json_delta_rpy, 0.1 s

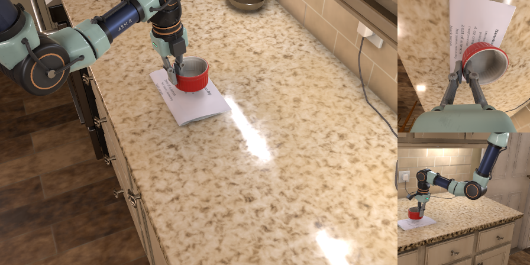R 372 164 69, 7 1 -100, 98 17 7, 7. Base. Camera 108 -690 771, 24 66 -71, 92 -38 -4

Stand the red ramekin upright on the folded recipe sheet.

{"arm": {"position": {"x": -1.5, "y": 0.4, "z": -8.1}, "grip": 0.00}}
